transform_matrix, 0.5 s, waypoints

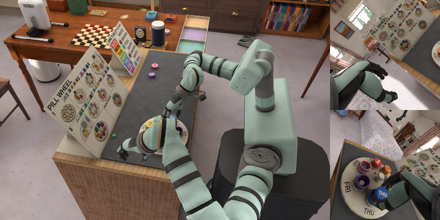R 450 -23 70, 1 0 -100, 72 69 0, 33, tips 13 16 105, 18 62 106, 3 62 105. L 510 300 209, 0 0 -100, -100 7 0, 45, tips 13 -11 105, 18 -69 106, 3 -68 105. Camera 325 713 881, 15 -68 -72, -98 -22 1
right matrix: -0.694 0.720 0.006 0.450 0.720 0.694 0.001 -0.023 -0.004 0.005 -1.000 0.070; gripper: 0.033; thumb: 0.013 0.016 0.105; index: 0.018 0.062 0.106; middle: 0.003 0.062 0.105
left matrix: -0.071 -0.997 -0.005 0.510 -0.997 0.071 -0.005 0.300 0.005 0.004 -1.000 0.209; gripper: 0.045; thumb: 0.013 -0.011 0.105; index: 0.018 -0.069 0.106; middle: 0.003 -0.068 0.105

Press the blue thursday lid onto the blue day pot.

right matrix: -0.694 0.720 0.002 0.450 0.720 0.694 0.001 -0.022 -0.001 0.002 -1.000 0.068; gripper: 0.019; thumb: 0.013 0.023 0.103; index: 0.017 0.057 0.104; middle: 0.003 0.060 0.104
left matrix: -0.071 -0.997 -0.005 0.510 -0.997 0.071 -0.003 0.300 0.004 0.004 -1.000 0.209; gripper: 0.046; thumb: 0.013 -0.010 0.105; middle: 0.003 -0.069 0.106
